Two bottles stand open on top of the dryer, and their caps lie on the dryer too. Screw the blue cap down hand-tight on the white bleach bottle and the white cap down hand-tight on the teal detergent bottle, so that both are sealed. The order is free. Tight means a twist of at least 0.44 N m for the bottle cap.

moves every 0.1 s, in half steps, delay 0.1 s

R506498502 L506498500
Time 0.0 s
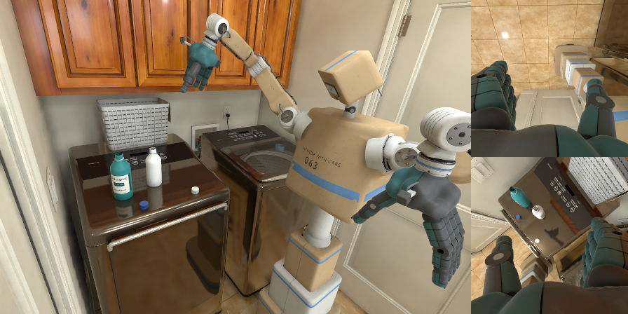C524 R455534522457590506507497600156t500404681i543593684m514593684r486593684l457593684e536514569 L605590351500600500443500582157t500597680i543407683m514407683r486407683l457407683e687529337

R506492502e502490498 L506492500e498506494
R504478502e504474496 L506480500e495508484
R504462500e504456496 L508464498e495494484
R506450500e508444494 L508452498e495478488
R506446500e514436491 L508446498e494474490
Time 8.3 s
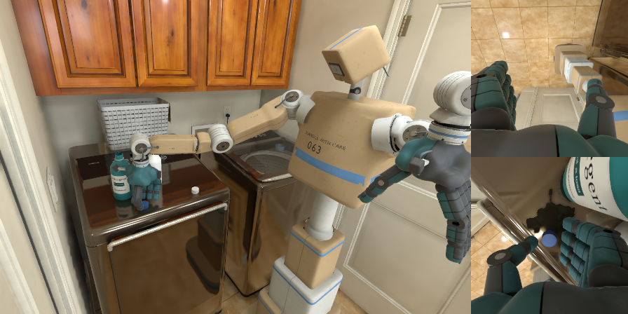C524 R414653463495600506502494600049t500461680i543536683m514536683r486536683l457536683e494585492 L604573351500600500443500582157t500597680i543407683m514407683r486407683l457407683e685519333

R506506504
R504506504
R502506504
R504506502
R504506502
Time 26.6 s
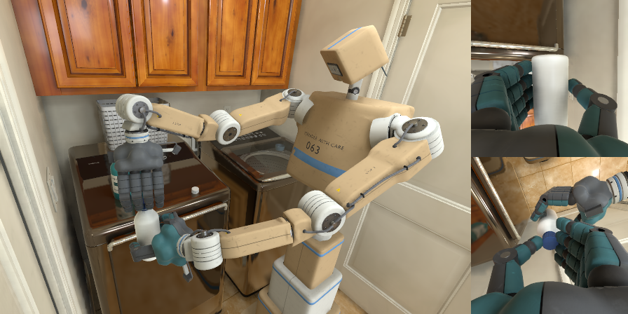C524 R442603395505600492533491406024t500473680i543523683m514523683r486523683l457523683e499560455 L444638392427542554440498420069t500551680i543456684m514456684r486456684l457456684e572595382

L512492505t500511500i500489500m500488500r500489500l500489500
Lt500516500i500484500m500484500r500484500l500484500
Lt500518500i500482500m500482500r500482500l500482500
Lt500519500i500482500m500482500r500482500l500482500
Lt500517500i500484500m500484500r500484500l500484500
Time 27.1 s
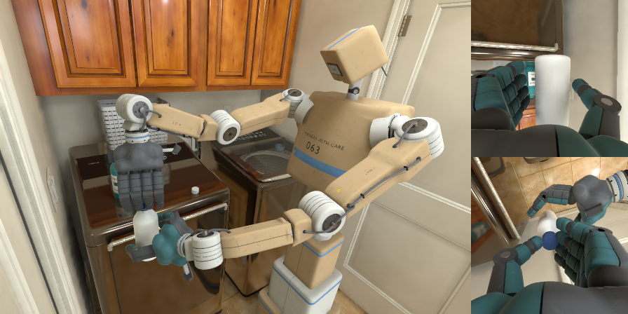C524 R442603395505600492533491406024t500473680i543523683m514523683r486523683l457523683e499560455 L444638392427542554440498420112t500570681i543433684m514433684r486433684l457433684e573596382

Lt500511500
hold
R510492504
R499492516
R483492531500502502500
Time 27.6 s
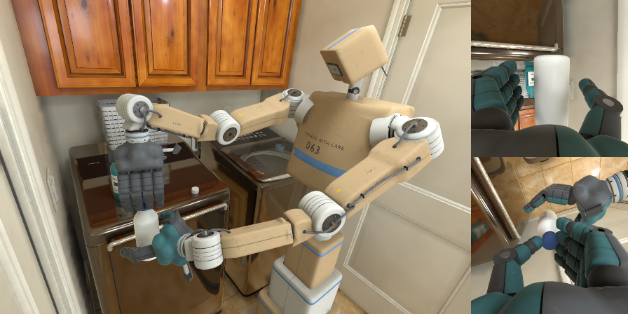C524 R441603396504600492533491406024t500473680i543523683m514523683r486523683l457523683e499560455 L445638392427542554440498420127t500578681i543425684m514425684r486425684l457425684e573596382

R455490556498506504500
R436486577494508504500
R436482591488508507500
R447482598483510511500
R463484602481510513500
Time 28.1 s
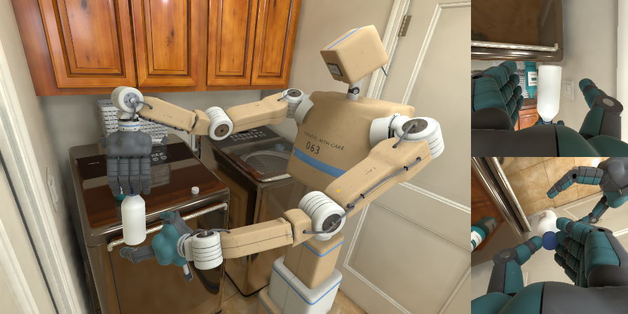C524 R423600418497598483526484405024t500473680i543523683m514523683r486523683l457523683e492564472 L444638392427542554440498420127t500578681i543425684m514425684r486425684l457425684e573596382

R477484605479508515500
R489488612481508515500
R495492618483508513500
R498496620487506511500
R500498622492506508500
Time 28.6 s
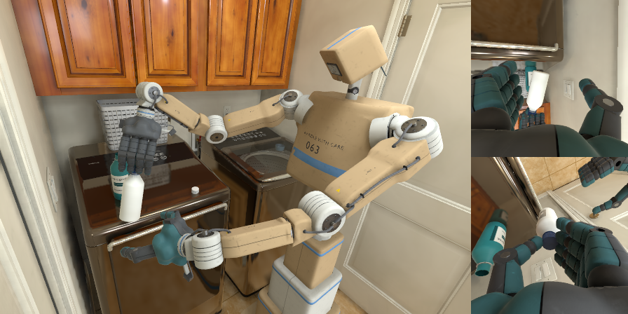C524 R420599450482594470523474406024t500473680i543523683m514523683r486523683l457523683e490579508 L445638392427542554440498420127t500578681i543425684m514425684r486425684l457425684e573596382

R502498622498506504500
R502498620504506502500
R502500620510506500500
R500500620514506497500
R497500618520506491500
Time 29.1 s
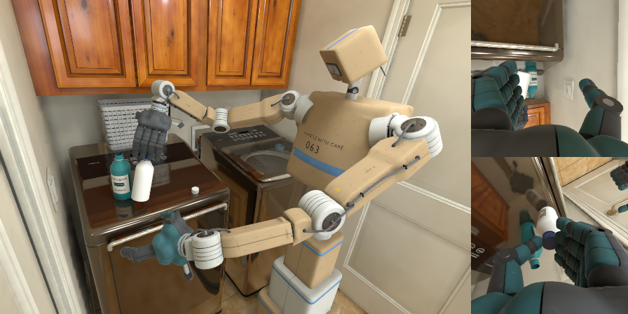C524 R419601483481596478517481403024t500473680i543523683m514523683r486523683l457523683e495575537 L445638392427542554440498420127t500578681i543425684m514425684r486425684l457425684e573596381

R493502618529508487500
R489506604531508485500
R490508582531506485500
R493510556527504487500
R498510534520502491500
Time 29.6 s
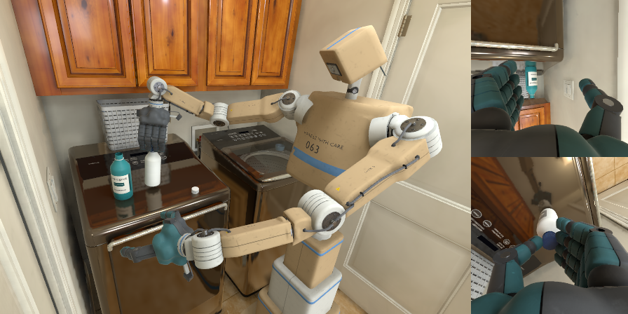C524 R416604505493600501512502401024t500473680i543523683m514523683r486523683l457523683e493570534 L444638392427542554440498420127t500578681i543425684m514425684r486425684l457425684e573596381

R503510518512502497500
R506510506
R506508502
R506506500
hold
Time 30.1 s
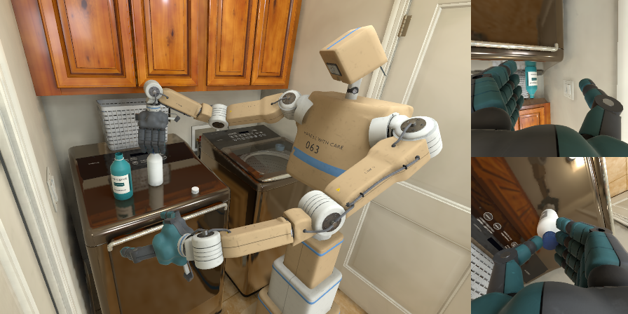C524 R415608508495600506511507401024t500473680i543523683m514523683r486523683l457523683e492571532 L445638392427542554440498420127t500578681i543425684m514425684r486425684l457425684e573596381

R504498498
hold
hold
Rt500517495m500490497
R508500502t500508498i500496499m500495499r500495499l500496499
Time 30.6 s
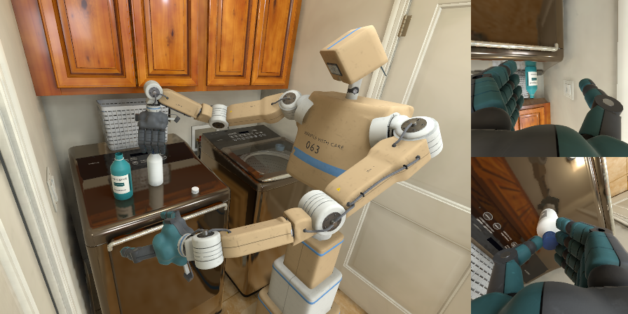C524 R415608508495600506511507401024t500473680i543523683m514523683r486523683l457523683e492571532 L445638392427542554440498420127t500578681i543425684m514425684r486425684l457425684e573595381

R510498502500498502500t500499500i500501500m500501500r500501500l500501500
R512492503502494508500
R512486503503488518500t500499500i500502500m500502500r500502500l500502500
R514476501503480526500t500499500i500502500m500502500r500502500l500502500
R514466497501474530500t500497500i500503500m500503500r500503500l500503500
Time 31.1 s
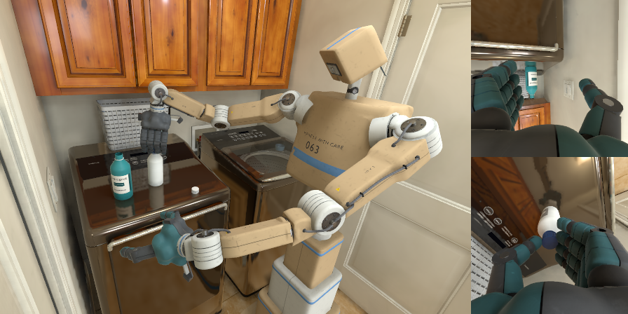C524 R416606508482598507519511402030t500470680i543526683m514526683r486526683l457526683e497573541 L444638392427542554440498420127t500578681i543425684m514425684r486425684l457425684e573596381

R513460489494472534500t500490500i500509500m500510500r500511500l500509500
R511460480490470534500t500486500i500515500m500515500r500515500l500515500
R509466470485468531500t500482500i500518500m500518500r500518500l500518500
R510472458477466529500t500480500i500519500m500519500r500519500l500519500
R512482449471466525500t500479500i500519500m500519500r500519500l500519500
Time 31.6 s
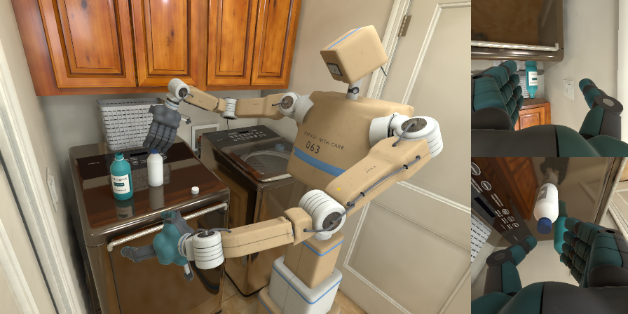C524 R417598501453588489543511410065t500454680i543545683m514545683r486545683l457545683e508564562 L445638392427542554440498420127t500578681i543425684m514425684r486425684l457425684e572595381

R515488441471466523500t500479500i500519500m500519500r500519500l500519500
R517496437471464521500t500479500i500518500m500518500r500518500l500518500
R519502437469464523500t500483500i500515500m500515500r500515500l500515500
R519506439469466525500i500509500m500509500r500509500l500509500
R519510443471468527500
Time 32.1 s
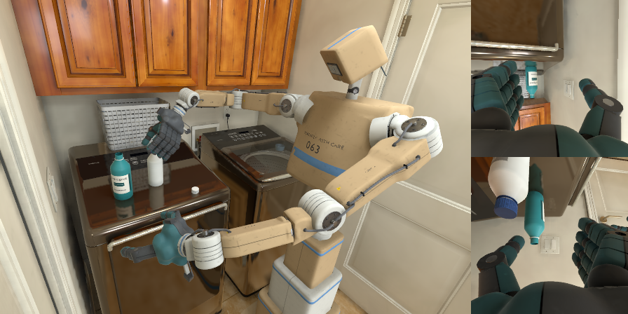C524 R421598481447567448570501429116t500428681i543570684m514570684r486570684l457570684e517557573 L445638392427542554440498420127t500578681i543425684m514425684r486425684l457425684e572595381

R518512447469472531500
R516514453466478532500
R514516461464486534500
R512518466462494534500
R509518472460504532500
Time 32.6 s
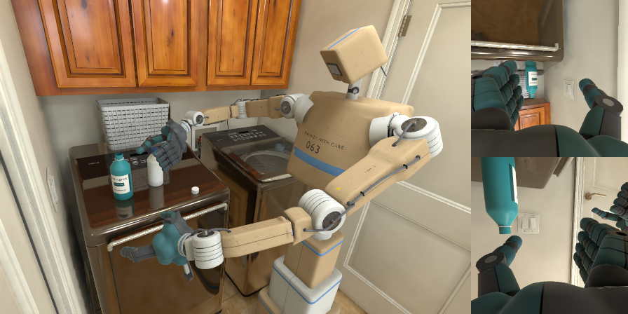C524 R424604469441530425580504439119t500426681i543571684m514571684r486571684l457571684e525576574 L445638392427542554440498420127t500578681i543425684m514425684r486425684l457425684e572595381

R507516476461512528500
R505512482469516521500
R505510488477516515500
R507504488481514511500
R504504490482516509500
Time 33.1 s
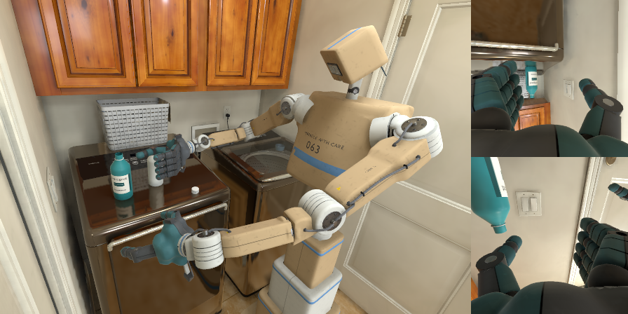C524 R424607465429501430570500429119t500426681i543571684m514571684r486571684l457571684e536602565 L445638392427542554440498420127t500578681i543425684m514425684r486425684l457425684e572595381

R500508490477524511500
R499512488473532513500
R499512486473538513500
R494512490478542509500 L508494500
R490514494482546503500
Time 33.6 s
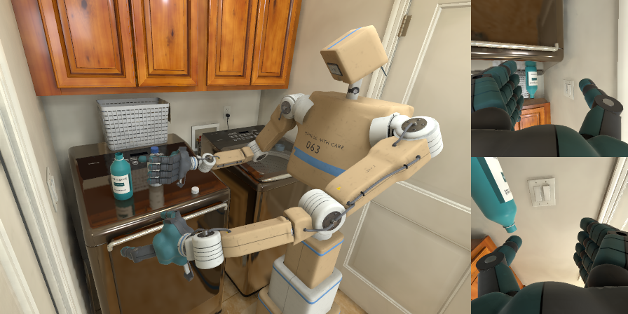C524 R422611463413481454548490413119t500426681i543571684m514571684r486571684l457571684e548624542 L445638392427542554440498420127t500578681i543425684m514425684r486425684l457425684e572595381

R486518497488548499500
R482520501492548496500
R478520503496550492500
R476518505503548486500
R474516507505546482500
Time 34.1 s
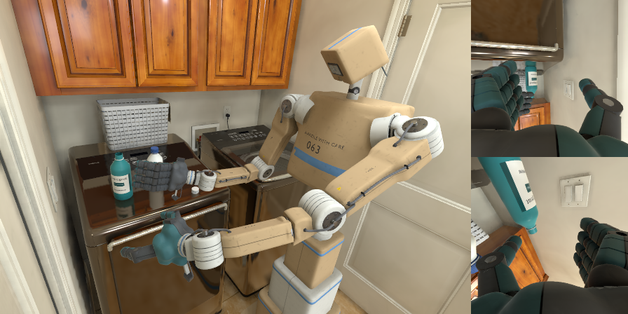C524 R415618464401485502501485401119t500426681i543571683m514571683r486571683l457571683e549632514 L445638392427542554440498420127t500578681i543425684m514425684r486425684l457425684e572595381

R471516511507544478500
R469514511507544474500
R471512511505542472500
R473510511505540472500
R478508509503538472500
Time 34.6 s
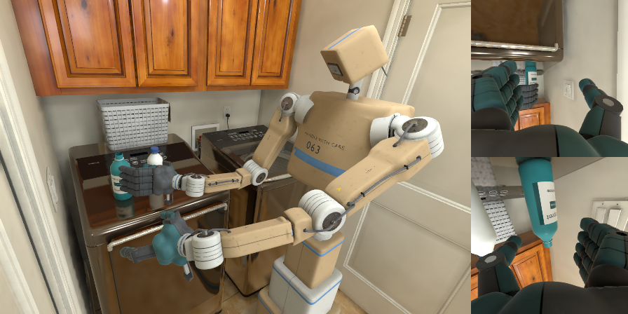C524 R407624467408507539461496408119t500426681i543571683m514571683r486571683l457571683e535626495 L445638392427542554440498420127t500578681i543425684m514425684r486425684l457425684e572595381

R482502509501534474500
R488498507501526480500
R494494506501516488500
R500494504498508494500
hold
